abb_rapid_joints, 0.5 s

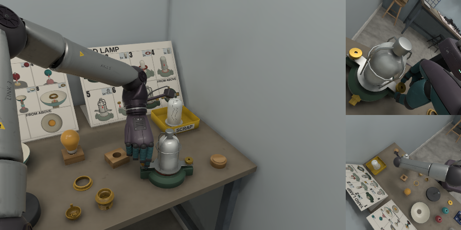R joints -47 56 -50 85 16 84 132, 487 48 64, 0 0 -100, -72 -70 0, 14, tips 16 27 125, 15 67 126, 6 45 70, -10 42 61, -22 41 56. Torso joints 587. Camera 6 -278 558, 77 39 -50, 48 -87 6
MoveAbsJ [-46.7,55.7,-50.2,85.2,15.5,83.9,131.5], vmax, fine, tool0;
g_MoveTo 13.6;
Set_thumb [16.4,27.1,124.6];
Set_index [14.7,66.7,125.9];
Set_middle [6.4,44.7,70.2];
Set_ring [-10.1,41.9,61.5];
Set_little [-21.7,40.7,55.8];
Set_torso [587.4];

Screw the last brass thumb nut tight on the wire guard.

g_MoveTo 6.2;
Set_thumb [-1.1,32.8,124.2];
Set_index [32.0,60.9,125.4];
Set_middle [6.4,44.7,69.3];
Set_little [-21.4,40.7,55.6];
